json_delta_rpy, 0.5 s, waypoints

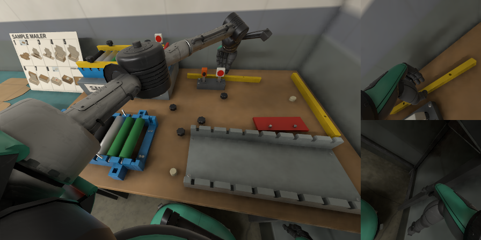R 225 -289 603, 0 0 -100, 100 0 0, 96, tips 15 -12 123, 21 106 124, 4 106 125, -13 107 122, -28 104 102. L 757 84 911, 0 0 -100, -98 -20 0, 24, tips 15 -28 124, 21 -67 126, 4 -67 126, -13 -68 122, -28 -70 109. Base. Head 24 42. Camera 149 34 1249, 56 30 -77, 40 -91 -7

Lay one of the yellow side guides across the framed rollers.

{"right": {"position": {"x": -1.0, "y": -0.3, "z": 0.8}, "thumb": {"thumb_x": -0.1, "thumb_y": 0.1, "thumb_z": 0.0}, "index": {"index_x": 0.0, "index_y": -0.1, "index_z": 0.0}, "middle": {"middle_x": -0.1, "middle_y": 0.0, "middle_z": 0.0}, "ring": {"ring_x": -0.1, "ring_y": -0.1, "ring_z": 0.0}}, "left": {"position": {"x": 0.0, "y": 0.0, "z": -16.0}, "rotation": {"roll": 0.2, "pitch": 0.0, "yaw": -0.3}, "thumb": {"thumb_x": 0.0, "thumb_y": 1.1, "thumb_z": 0.3}, "index": {"index_x": 0.0, "index_y": -0.1, "index_z": 0.1}, "middle": {"middle_x": 0.8, "middle_y": 0.5, "middle_z": -0.7}, "ring": {"ring_x": 0.0, "ring_y": 0.1, "ring_z": 0.0}, "little": {"little_x": 0.0, "little_y": 0.5, "little_z": 0.0}}, "base": {"forward": 0.2, "left": 0.2, "turn_left": 0.0}, "head": {"pan": -0.1, "tilt": -0.1}}
